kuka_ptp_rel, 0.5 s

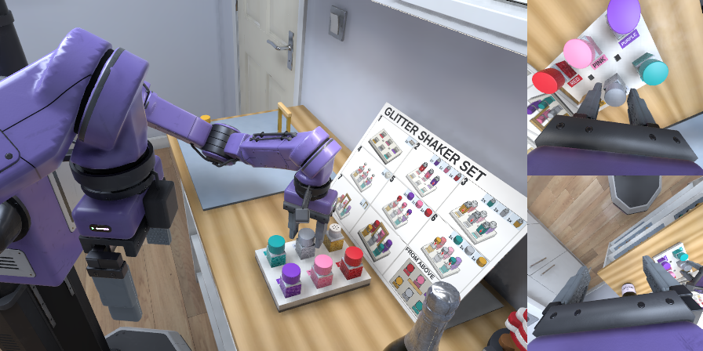R joints 168 65 49 124 -3 -129 98, 334 -261 323, 0 0 -100, 0 100 0, 94. L joints 55 10 134 85 -63 -159 -172, 532 56 79, 0 0 -100, -93 37 0, 47. Torso joints 729. Base. Camera 490 -527 654, -7 81 -59, 100 9 1

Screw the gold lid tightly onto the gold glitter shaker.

R: PTP_REL {A1 0.06, A2 -0.18, A3 0.08, A4 -0.01, A5 0.14, A6 0.05, A7 0.07}
L: PTP_REL {A1 9.58, A2 18.28, A3 -9.77, A4 13.54, A5 12.49, A6 10.89, A7 14.01}
L: GRIP(56.1)
